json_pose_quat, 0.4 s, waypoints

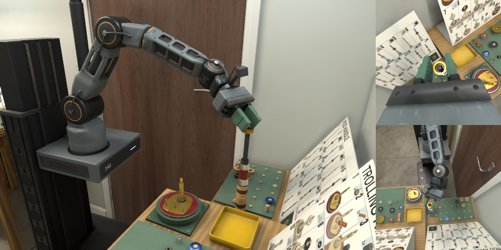R 680 -73 319, 70 -45 -56, -55 -84 0, 29. Base. Camera 761 -742 567, -33 87 -37, 93 36 1
{"arm": {"position": [0.680, -0.073, 0.319], "rotation": [0.133, 0.845, -0.252, 0.452], "gripper": 0.029}, "base": [0.000, 0.000, 0.000]}

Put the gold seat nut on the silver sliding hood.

{"arm": {"position": [0.677, -0.072, 0.257], "gripper": 0.001}}
